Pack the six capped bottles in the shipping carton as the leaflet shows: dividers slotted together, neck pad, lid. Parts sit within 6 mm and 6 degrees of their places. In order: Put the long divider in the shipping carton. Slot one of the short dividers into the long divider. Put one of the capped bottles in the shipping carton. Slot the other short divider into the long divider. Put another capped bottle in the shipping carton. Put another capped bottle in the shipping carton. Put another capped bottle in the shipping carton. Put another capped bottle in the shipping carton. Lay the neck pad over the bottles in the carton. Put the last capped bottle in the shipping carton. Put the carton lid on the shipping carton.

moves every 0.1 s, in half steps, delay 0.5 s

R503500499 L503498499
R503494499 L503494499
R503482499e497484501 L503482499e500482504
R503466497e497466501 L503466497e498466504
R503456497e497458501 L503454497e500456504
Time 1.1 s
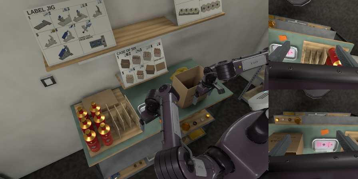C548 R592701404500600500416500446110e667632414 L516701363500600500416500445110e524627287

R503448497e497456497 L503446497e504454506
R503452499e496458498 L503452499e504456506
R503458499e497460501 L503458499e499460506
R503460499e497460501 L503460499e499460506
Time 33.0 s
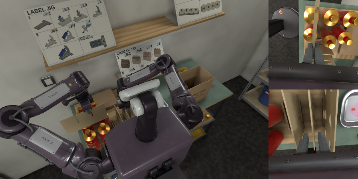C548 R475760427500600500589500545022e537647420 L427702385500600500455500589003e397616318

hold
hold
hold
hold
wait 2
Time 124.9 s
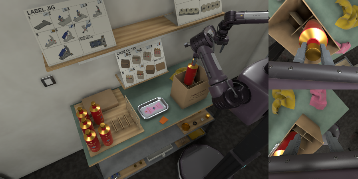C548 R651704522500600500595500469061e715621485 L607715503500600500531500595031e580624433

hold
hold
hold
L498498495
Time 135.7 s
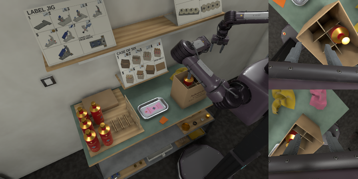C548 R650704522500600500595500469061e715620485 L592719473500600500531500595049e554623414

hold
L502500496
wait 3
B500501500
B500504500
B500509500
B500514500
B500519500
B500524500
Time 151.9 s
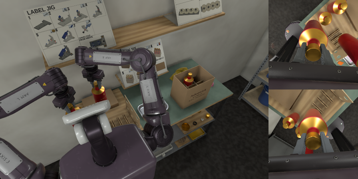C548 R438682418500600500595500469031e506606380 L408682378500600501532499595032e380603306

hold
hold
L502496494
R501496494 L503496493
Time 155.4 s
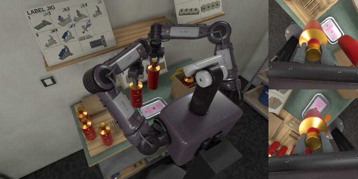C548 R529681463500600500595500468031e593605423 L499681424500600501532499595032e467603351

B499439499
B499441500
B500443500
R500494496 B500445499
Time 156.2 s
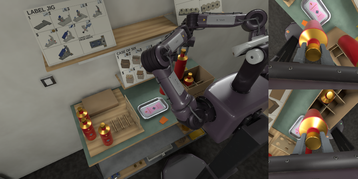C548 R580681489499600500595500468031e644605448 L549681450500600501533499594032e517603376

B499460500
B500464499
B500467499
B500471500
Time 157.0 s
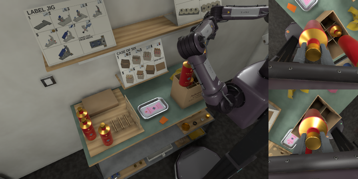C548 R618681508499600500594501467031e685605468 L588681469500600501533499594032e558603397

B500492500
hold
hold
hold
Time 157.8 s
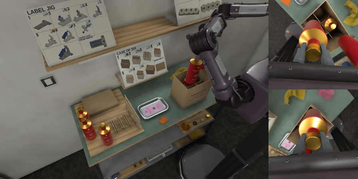C548 R629681513499600500594501467031e695605473 L598681474500600501533499594032e568603402

hold
hold
R501496494 L502498496
R499496493 L501500498500498500500
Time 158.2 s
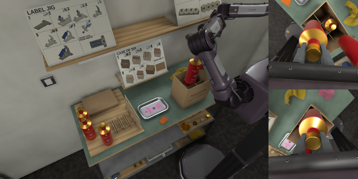C548 R628681513500600500594500467031e695605473 L597681474500600501533499594032e568603402

R498498490 L501502498
R498500490500498500500 L501506498
R498502490 L502508496499498502500
R496506490 L499512497
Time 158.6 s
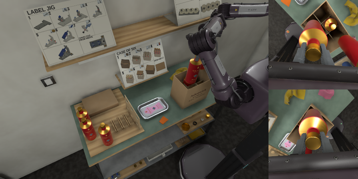C548 R628681513500600500594500467031e695605473 L598681474500600501533499594032e568603402

R496510490 L499518497
R497512492500498500500 L501520498
R501514494 L503522497
R502520494 L504524495
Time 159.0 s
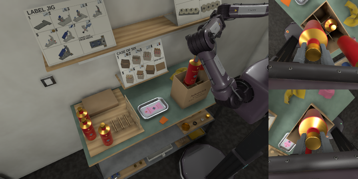C548 R627682512500600500595500468031e695605473 L597683474500600500532500595032e568604403

R502522494 L504524495
R502522494 L502526494
R504524495 L502528494
R503528497 L501530494
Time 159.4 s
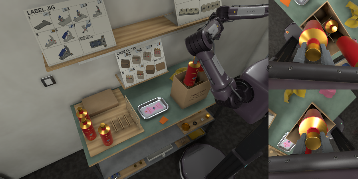C548 R626686511500600500595500469031e695607474 L597688475499600500532500595032e567605405

R503528499 L501528494
R503528499 L501528494
R503528499 L501524494e501510513
R504528500 L501522494
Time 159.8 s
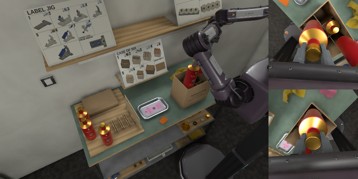C548 R626693510500600500595500469031e696610478 L597696475499600500532500595032e564609407

R504524500 L502520494
R504522500 L501518494
R503520499 L501514494
R503518497 L502510494
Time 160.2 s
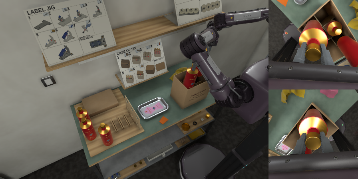C548 R626700511500600500595500469031e695613481 L597704474499600500532500595032e562612409

R503514497501500498500 L502506494
R503510497 L502502496
R504508495 L502500496
R504504495
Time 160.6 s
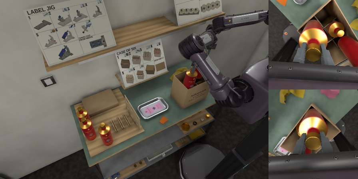C548 R626706512499600500595500469031e695616483 L596708474499600500532500595032e562614410

R503500497
hold
hold
hold
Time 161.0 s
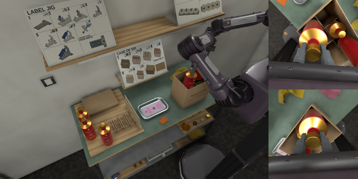C548 R626710512500600500595500469031e695618484 L596711474499600500532500595032e561615411

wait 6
R505494498 L505494498
R507494499
hold
hold
hold
hold
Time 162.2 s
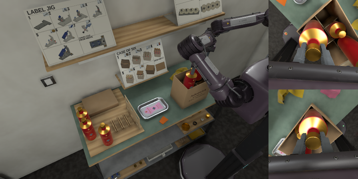C548 R626711512500600500595500469031e695618484 L596711474499600500532500595032e561615411

R503494497 L502496496
L501496494
R502496494 L501496492
R502498494 L501496492
R502500494 L502498494
R503500497 L502500496
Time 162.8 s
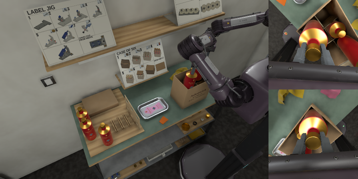C548 R626711512500600500595500469031e695618485 L597711474499600500532500595032e561615412

R503502497e489502500 L502504496
R503504497 L502506496
R502506494 L502506496
R502506494 L502504496
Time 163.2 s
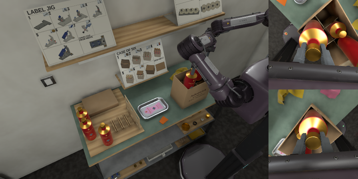C548 R626711512500600500595500469031e695619485 L596711473499600500532500595032e560615411

R502504494 L502504494
R502504496 L502506494
R503506497 L502506496
R503506497 L503504497e507502509
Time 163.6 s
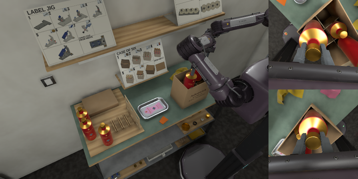C548 R626713512500600500595500469031e694619485 L596713473499600500532500595032e560616412

R503504497 L503504497
R503502497 L502502496
R503500497 L502500496
L502498496
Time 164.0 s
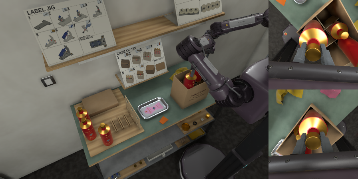C548 R626715512500600500595500469031e694620486 L596716473499600500532500595032e560617413

hold
R502496494
hold
hold
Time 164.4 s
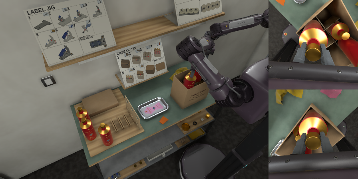C548 R626717512500600500595500469031e694621486 L596717473499600500532500595032e560618413

hold
R503498499 L502498496
R503504499 L502504496
R502512496 L502512496
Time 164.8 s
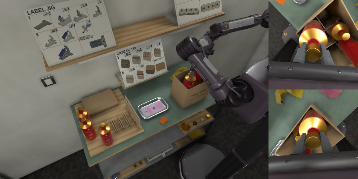C548 R626718512500600500595500469031e694621486 L596718473499600500532500595032e560618413

R502518496 L502518496
R502522496e492528514 L502524496
R502524496 L503526497
R503526497 L503528497
R503526497 L503528497
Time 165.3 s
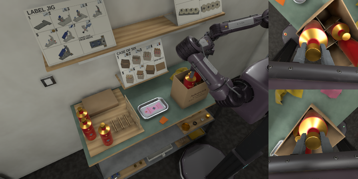C548 R626719512500600500595500469031e694622486 L596719473499600500532500595032e560618414

R504528495 L503528497e505516519
R506528496 L502528496
R506528496 L502528494
R506530496 L502526494
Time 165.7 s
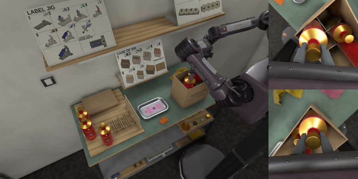C548 R626725512500600500595500469031e693626489 L596725473499600500532500595032e559621416

R503530497 L502526496
R503528497e491538511 L501526498
R503528499 L502526496
R503528499 L503526497e494536515
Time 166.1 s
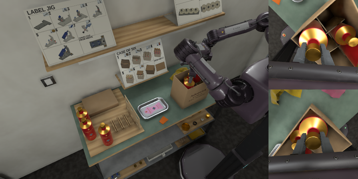C548 R626732512500600500595500469031e692630491 L596733473499600500532500595032e559625419

R503524497 L503526497
R504522495 L502524496
R503518497 L503518497
R503512497 L503512497
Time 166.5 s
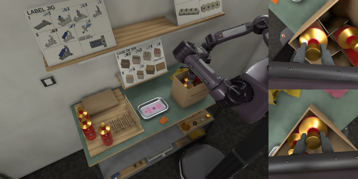C548 R626740512500600500595500469031e692636493 L596740472499600500532500595032e559629422

R501504498 L503506497
R502502496 L502502496
R502502496 L502500496
R503502497 L502500496
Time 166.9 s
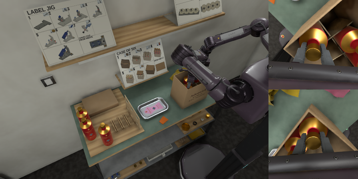C548 R626747512500600500595500469031e691640494 L596747473499600500532500595032e558635424

R503500497 L503500499
R503498497 L503500499
R503498497 L502498496
hold
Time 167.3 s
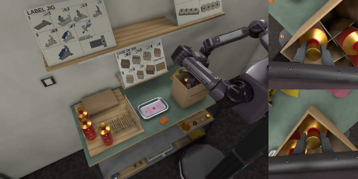C548 R626750512500600500595500469031e689643494 L596750472499600500532500595032e558637425

hold
hold
hold
R503494499
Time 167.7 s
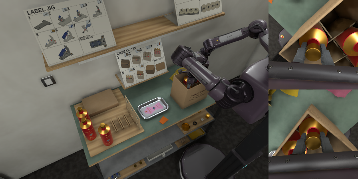C548 R626751512500600500595500469031e689643494 L597751473499600500532500595032e558638425

hold
hold
hold
hold
hold
